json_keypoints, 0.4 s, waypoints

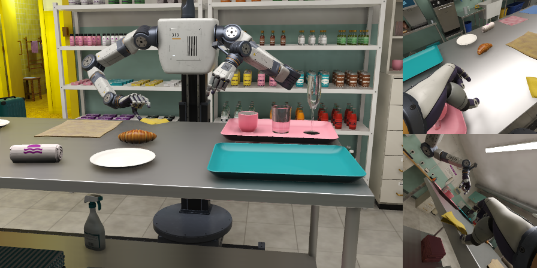R 344 -154 938, 53 62 -57, 15 60 79, 41, tips 14 9 125, 15 87 126, 6 43 75, -10 40 66, -21 39 60. L 470 176 1052, -7 -41 -91, -98 18 0, 32, tips 15 -14 124, 15 -79 125, 7 -44 74, -10 -40 66, -21 -39 60. Base. Camera 2134 417 1288, -96 -16 -24, -17 99 -1
{"right": {"points": [279.8, -229.0, 1006.6, 339.0, -172.2, 913.7, 348.2, -135.7, 962.2], "thumb": [14.2, 8.7, 124.8], "index": [15.1, 86.9, 125.5], "middle": [5.7, 43.2, 74.7], "ring": [-9.6, 39.9, 66.5], "little": [-21.2, 38.7, 59.9]}, "left": {"points": [478.7, 225.3, 1161.1, 444.5, 180.3, 1052.1, 495.9, 171.1, 1052.3], "thumb": [15.0, -14.3, 124.4], "index": [15.4, -79.3, 125.0], "middle": [6.6, -43.9, 73.6], "ring": [-9.7, -40.0, 65.7], "little": [-21.5, -39.3, 59.6]}, "base": [0.0, 0.0, 0.000]}

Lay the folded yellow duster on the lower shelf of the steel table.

{"right": {"points": [269.0, -187.7, 956.9, 330.9, -120.4, 873.1, 335.7, -87.6, 926.4], "thumb": [14.6, 7.0, 124.8], "index": [15.1, 87.2, 125.5], "middle": [5.7, 43.2, 74.8], "ring": [-9.6, 40.0, 66.6], "little": [-21.0, 38.6, 59.9]}, "left": {"points": [478.7, 225.1, 1161.0, 444.3, 180.2, 1051.9, 496.1, 170.9, 1052.1], "thumb": [15.2, -14.1, 124.4], "index": [15.4, -79.4, 125.0], "middle": [6.6, -43.9, 73.7], "ring": [-9.7, -39.9, 65.7], "little": [-21.5, -39.4, 59.4]}, "base": [0.0, -0.2, 0.000]}
